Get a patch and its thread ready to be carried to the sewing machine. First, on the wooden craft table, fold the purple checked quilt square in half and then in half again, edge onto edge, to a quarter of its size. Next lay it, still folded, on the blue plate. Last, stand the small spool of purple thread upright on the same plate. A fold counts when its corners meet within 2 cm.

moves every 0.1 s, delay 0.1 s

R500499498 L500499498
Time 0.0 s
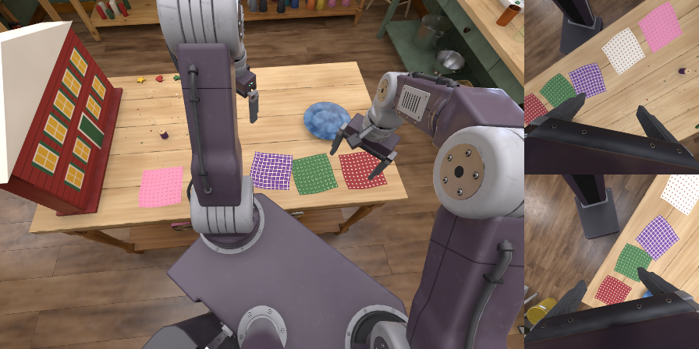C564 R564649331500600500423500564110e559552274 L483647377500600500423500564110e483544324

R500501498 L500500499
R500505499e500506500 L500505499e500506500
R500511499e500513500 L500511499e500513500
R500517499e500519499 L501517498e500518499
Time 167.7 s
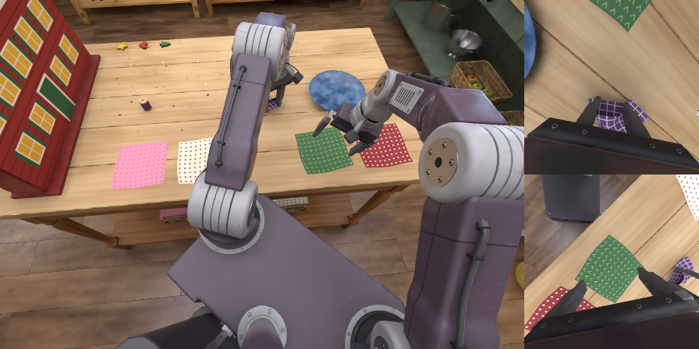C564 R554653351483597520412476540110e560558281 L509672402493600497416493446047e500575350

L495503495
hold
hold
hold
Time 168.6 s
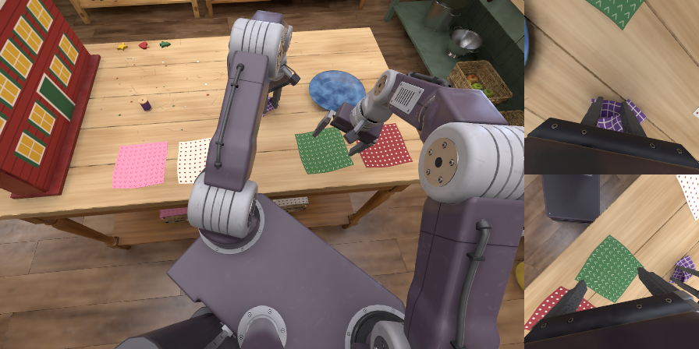C564 R554653351483597520412476540110e560558280 L507672401493600497416493446038e498573349

L494503494498500502490
L495503495498500502490
L495503495498500502490
L497503496499500501493
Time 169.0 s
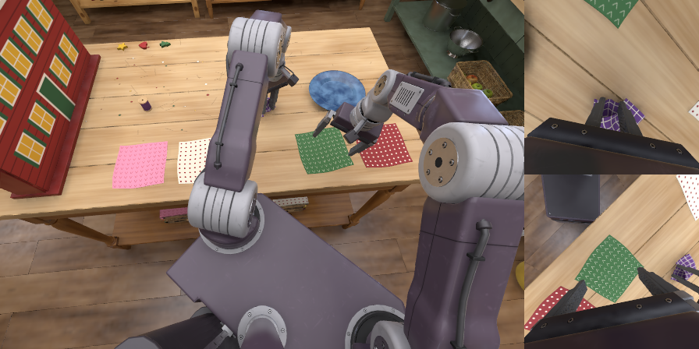C564 R554653351483597520412476540110e560558280 L505672400491600496417490446020e498573349

hold
L498503497
hold
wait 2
L497503496499500500492
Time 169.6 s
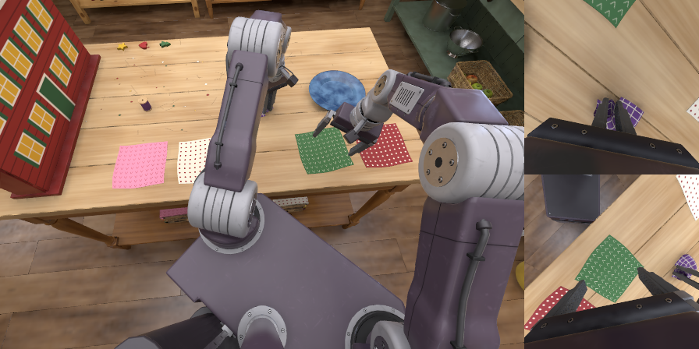C564 R554653351483597520412476540110e560558280 L505672399491600496417490446016e498572349

L496503495499500500492
L495502495499499500492
L495502495500499500493
L497501497501500499500
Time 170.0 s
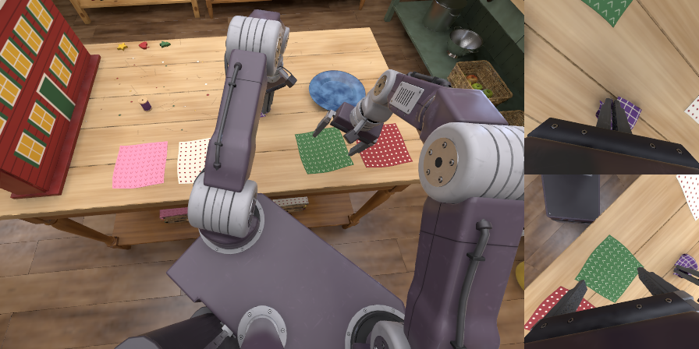C564 R554653351483597520412476540110e560558280 L503672398491600496417490445005e497571348

L499500498501500498495
L499500498501500498500
L499498498501500498500
L500491498501500497500
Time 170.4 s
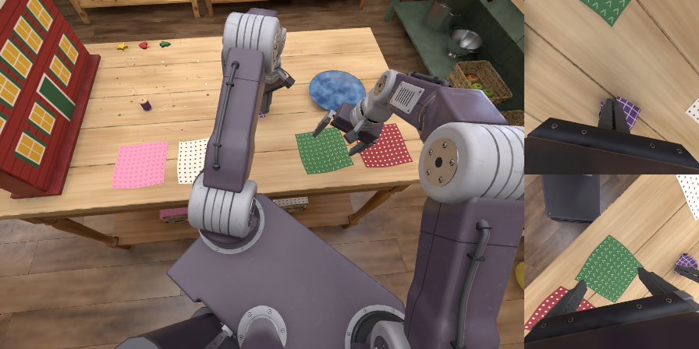C564 R554653351483597520412476540110e560558280 L503672398494600497417494445002e496569347

L500484498502500496500
L500476498503500496500
L499474498503500497500
L500482498501500498500
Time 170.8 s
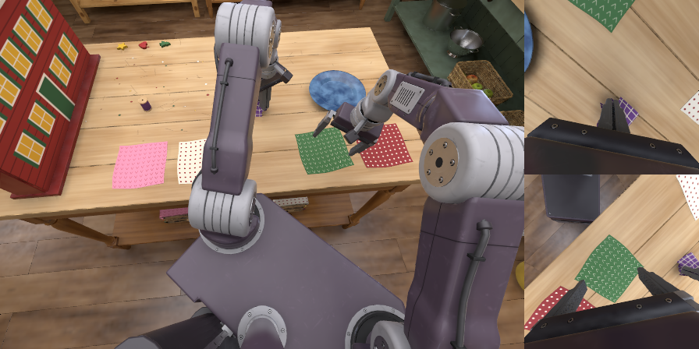C564 R554653350483597520412476540110e560558280 L503665398499600501416500445002e494564344

hold
hold
hold
hold
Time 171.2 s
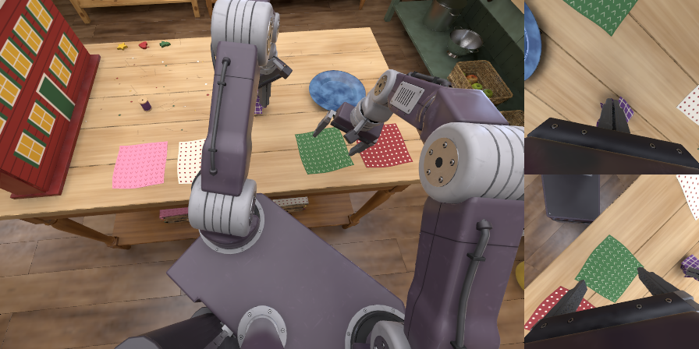C564 R554653350483597520412476540110e560558280 L503662398500600501416501445002e493562342

L500479496
L500461495
L501453494
L501454494
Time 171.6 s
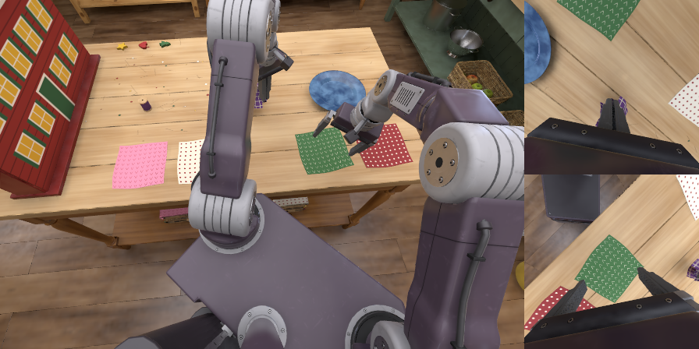C564 R554653350483597520412476540110e560558280 L503652397500600502416501445002e493558339

L501454494
L500455494
L501454494
L501457494
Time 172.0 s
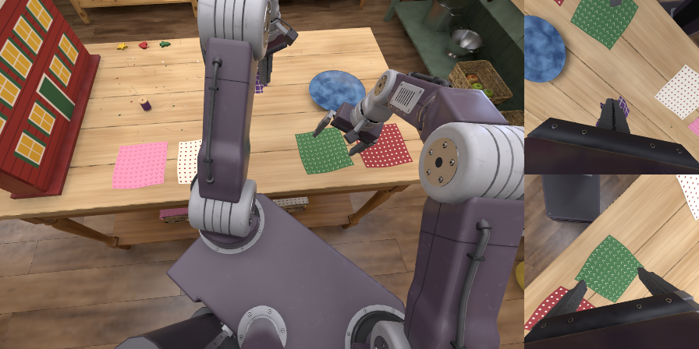C564 R554653351483597520412476540110e560558280 L503633395500600501416501445002e492551333

L501473495
L500490497
hold
hold
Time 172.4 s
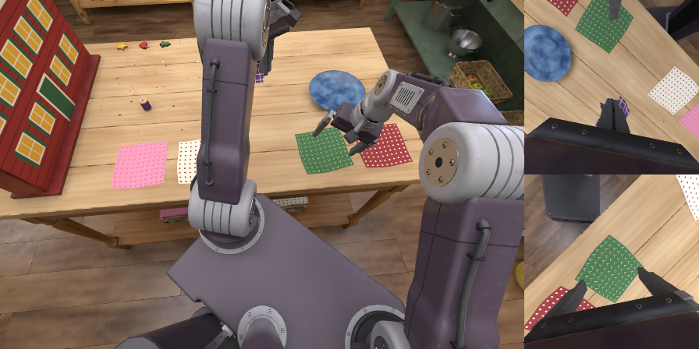C564 R554653351483597520412476540110e560558280 L503623394500600501416501445002e492549330

hold
R498498501502509505500 L503499498499496494500
R495497504503519511500 L505500498498491488500
R494497505504523514500 L505501499497489486500
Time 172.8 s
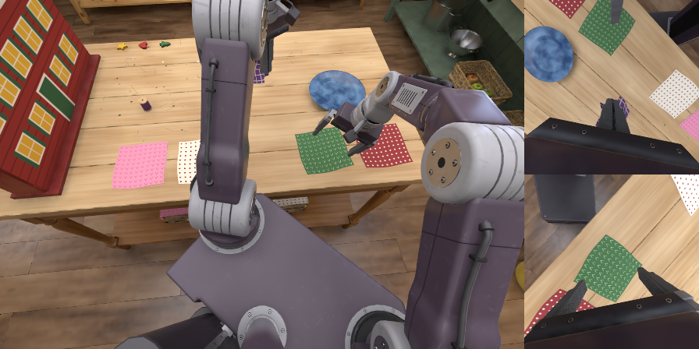C564 R554653351481595523417471548110e560558280 L504624393506600500419505442002e491549331

R494497505503523515500 L505501499496490486500
R495497505503522515500 L506500499495490485500
R495496505502521516500 L506499498495489485500
R495496505501521517500 L506499498495489486500
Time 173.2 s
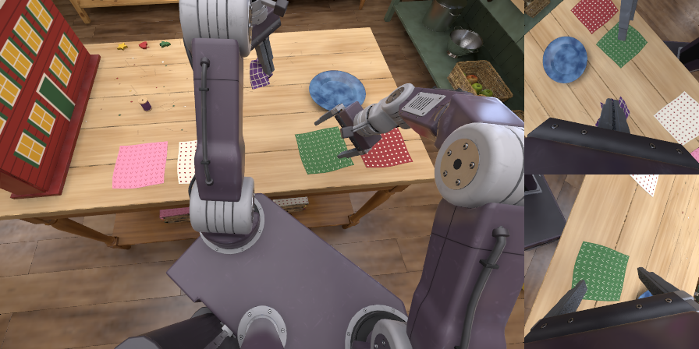C564 R551652354470589536445454570110e563556278 L507624394527596496431516429002e486550333

R495496504501521518500 L506499498494490486500
R495496504501520518500 L506500499493491486500
R495496505500519519500 L505500499493491486500
R495496505499518520500 L505499499492491487500
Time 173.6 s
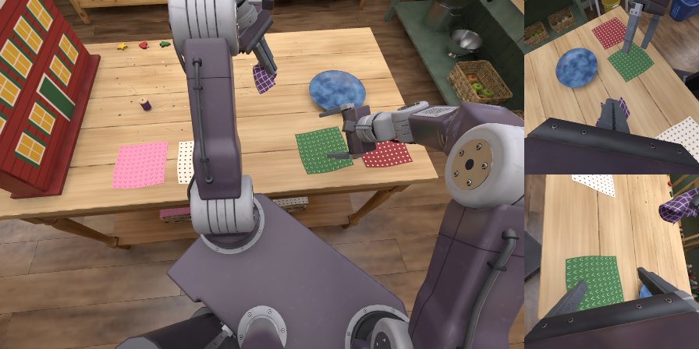C564 R549651357460578548487443581110e566556277 L509624394549587492448521417002e480554336

R495496505499518520500 L505498498491491487500
R495496505498518521500 L505499498491491487500
R495495505497517521500 L505499498491491486500
R495495504497515522500 L505498498491492486500
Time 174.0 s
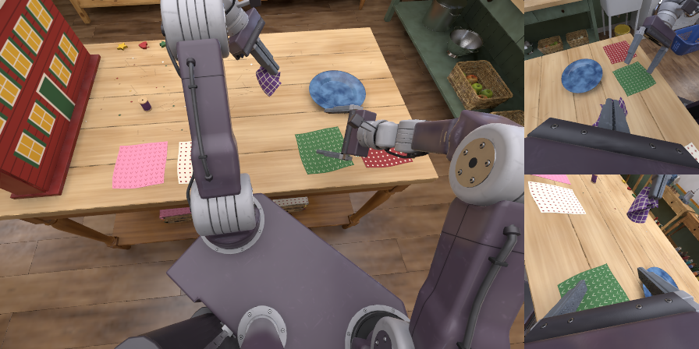C564 R547649359453567557522447582110e568557278 L511624393564576489462519409002e477557339

R495495504497514522500 L504498499490492487500
R495495504497514523500 L505498499489493487500
R496495504496514523500 L504498498489494487500
R496496504496512524500 L504498498489494487500
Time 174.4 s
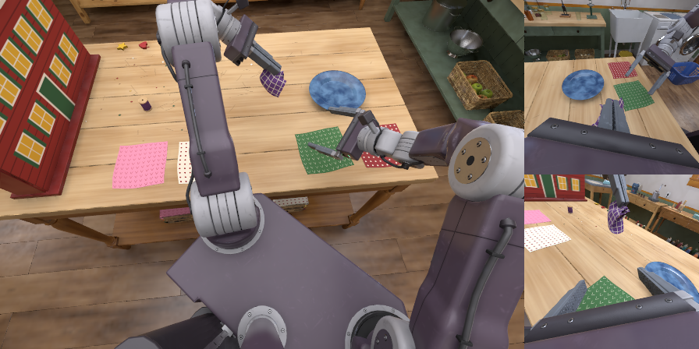C564 R545648361446554565554464576110e571560280 L513624393579560486475510404002e472562343

R495495504496511524500 L504498498490494488500
R495495504495510524500 L503498499494497492500
R496495503495509523500 L501498499498499497500
R498497501497506515500
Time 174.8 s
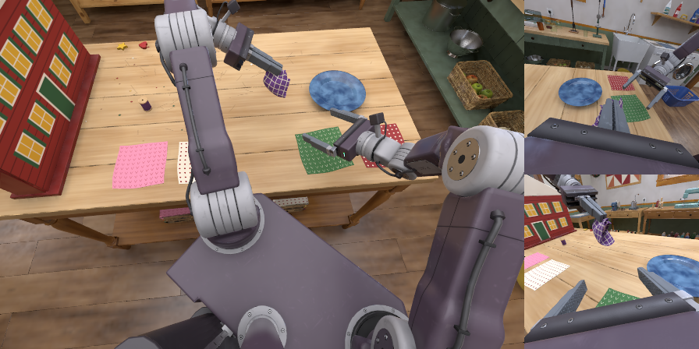C564 R543646364440537571575496566110e574566283 L514623393587547485482501402002e469568346

L500499498
L500499498500500500500
hold
hold
R495489506502496502474
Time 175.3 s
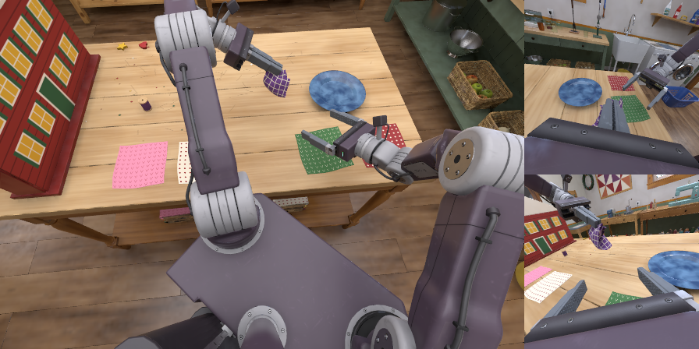C564 R542646364440534572577500564110e574567284 L514623393587547485482501402002e469568346

R490478512503492503460
R487474514503490504460
R487473514503491504460
R488473514504491504463
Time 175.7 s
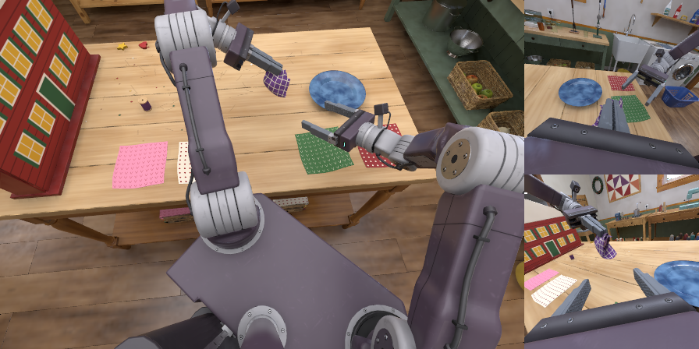C564 R538637369431529566569501572068e573569285 L514624393587547485482501402002e469568346

R488473514505491505500
R488473514505492505500
R487475514505493505494
R485485514
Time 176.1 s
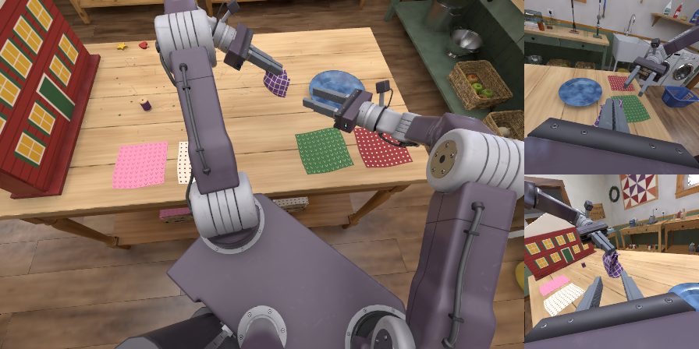C564 R533628375422522559560501580040e573573287 L514624393587547485482501402002e469568346

R482497513502499502496
R483502511
R486503508
R493501504
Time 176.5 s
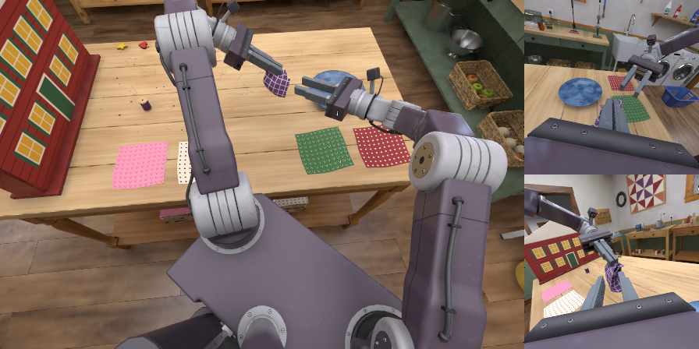C564 R526625382419517556557500582030e569579291 L514624393587547485482501402002e469568346

R498499500
hold
hold
hold
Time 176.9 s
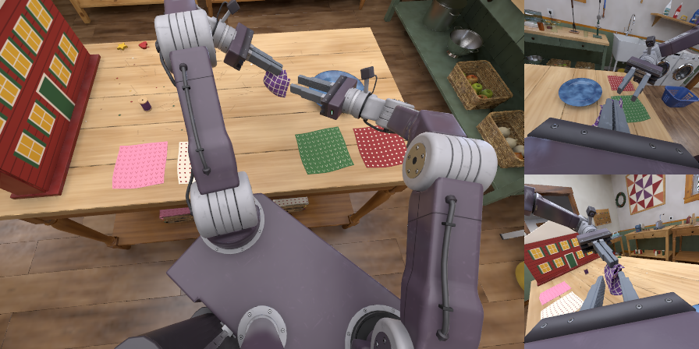C564 R524625383419517557558500582030e569579291 L514623393587547485482501402002e469568346

hold
R495500504500500500494
R490502509500500500486
R489502508
R493501505
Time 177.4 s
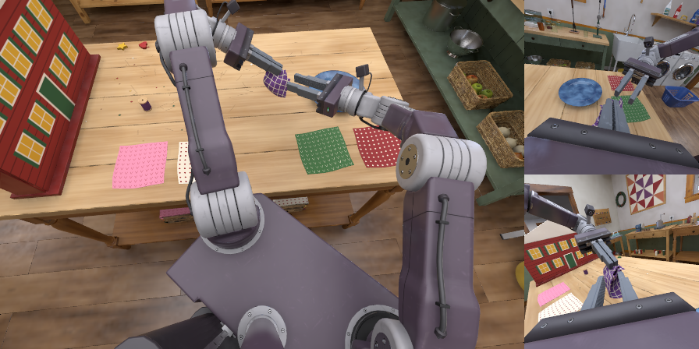C564 R521626386419517556557500582016e567583293 L514624393587547485482501402002e469568346

R496499501
hold
hold
R501499499500500500484
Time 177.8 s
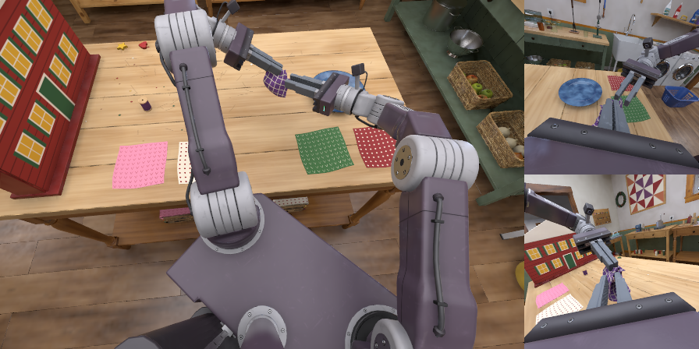C564 R520626387419517557558500582016e566583293 L514623393587547485482501402002e469568346

hold
hold
R500499498
hold
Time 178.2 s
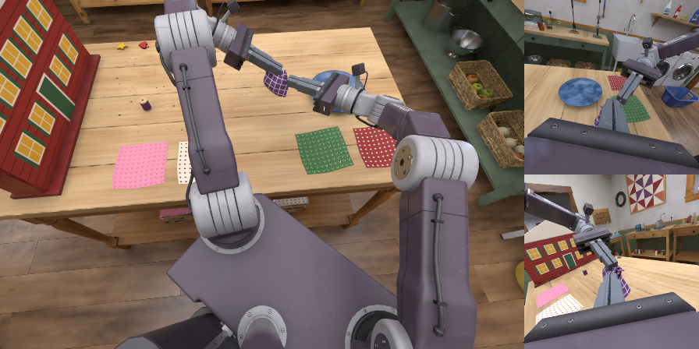C564 R520626387419517557557500582002e566583293 L514624393587547485482501402002e469568346

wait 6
L500498498500500500528
L500496498500500500538
R500498498 L499492499
L496487499500500500540
L489480500500500500512
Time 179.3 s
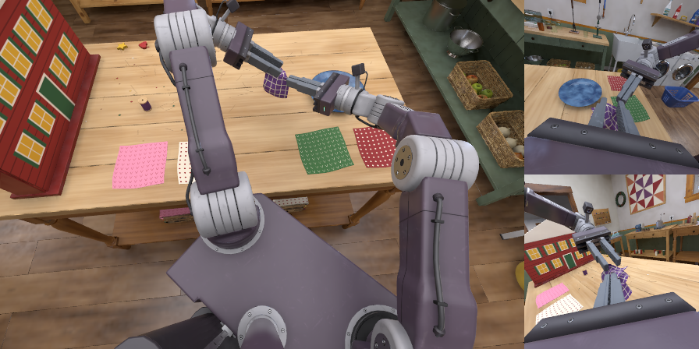C564 R520626387419517557558500582002e566583293 L514622393587547485482501402038e469568345

R500498498500500499500 L481475501
R500494498498502497500 L473474503
R500489497496504496500 L468477504
R500486497495505495500 L467487503
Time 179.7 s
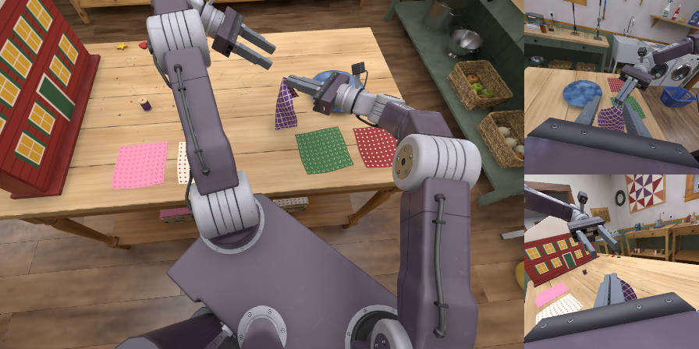C564 R520625386420519557558500581002e566581292 L506613395587547485482501402050e465568345

R500486497495505494500 L470498503
R500486497495505494500 L479509502
R500485497495506494500 L488515501
R501486497495506495500 L495511499
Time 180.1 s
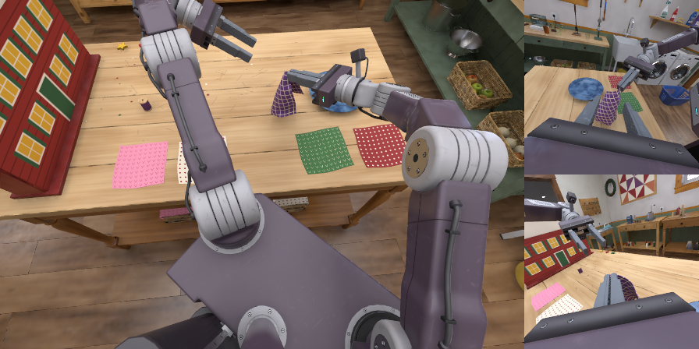C564 R521619386428531562565501576002e563567286 L494612397587547485482501402050e458580348

R501486496495506495500
R501485496495506495500
R501485497496506494500
R500486497496506494500
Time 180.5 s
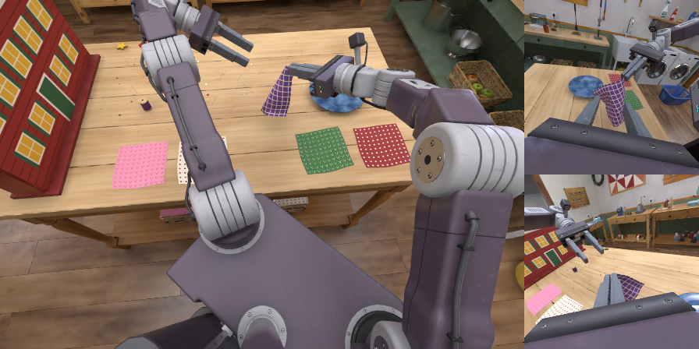C564 R521614385435539565571502570002e560561282 L493614397587547484482501402050e458581348

R500487497496506495500
R501491498
hold
hold
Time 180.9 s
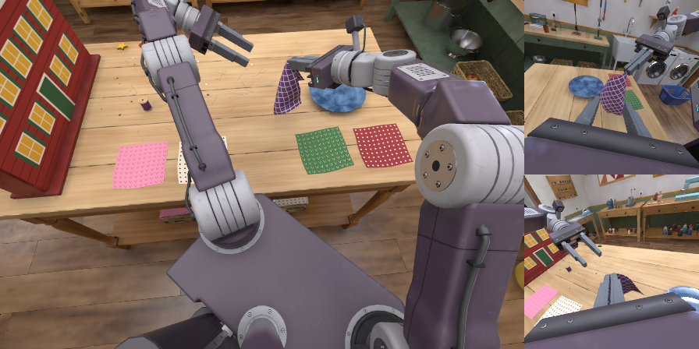C564 R521609385443547567576500564002e558556278 L493614397587547484482501402050e458581349

hold
R500499498500501500500
hold
L500498497
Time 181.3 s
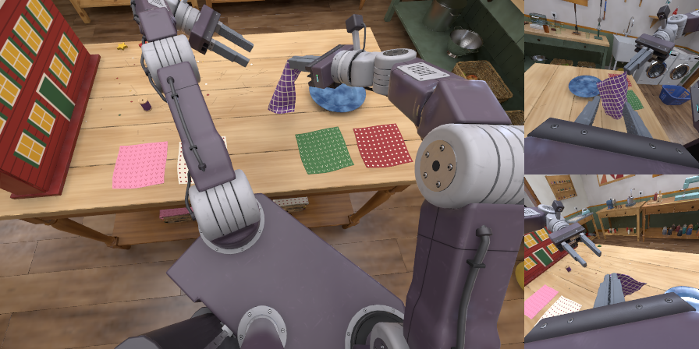C564 R521609385443547568577500564002e557556278 L493614397587547484482501402050e458581348

L500498497
hold
hold
hold
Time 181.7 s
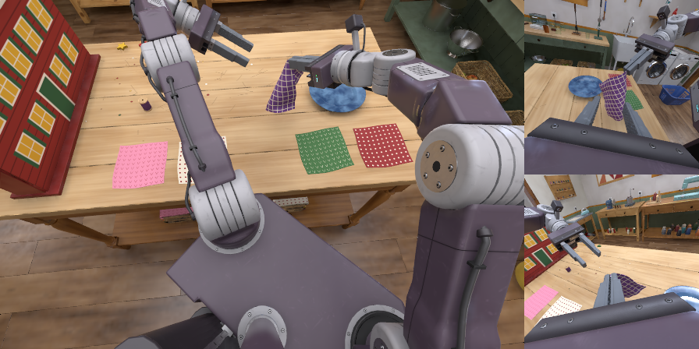C564 R521609385443547568577500564002e557556278 L493614397587547485482501402050e458581348

hold
hold
hold
hold
